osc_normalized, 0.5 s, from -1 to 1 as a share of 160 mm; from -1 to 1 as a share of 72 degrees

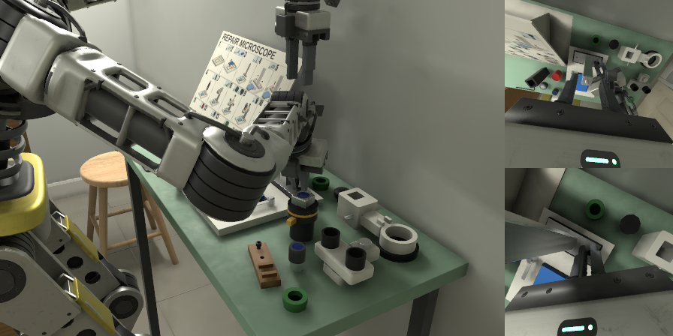R 490 -136 43, 32 32 -89, 70 -71 0, 8. L 505 -91 251, 0 0 -100, 8 -100 0, 40. Base. Camera 78 -847 484, 36 82 -44, 92 -40 -1

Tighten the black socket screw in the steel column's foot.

[-0.004, -0.006, 0.000, 0.000, -0.001, -0.251, 1.00, 0.000, 0.000, 0.000, 0.000, 0.000, 0.000, 0.28, 0.000, 0.000, 0.000]
